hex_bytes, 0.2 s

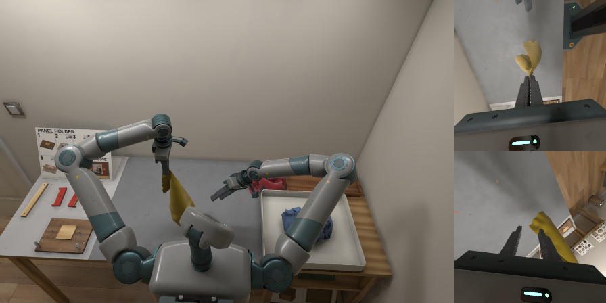R -28 1126 834, -64 77 3, -67 -53 -52, 46. L -251 967 853, -7 100 1, -4 0 -100, 3. Base. Camera 1349, 1 70 71, 100 -2 0

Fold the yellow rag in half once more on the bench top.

8247A881172A74A6BCA4E81F7E978880B812800F43800800800
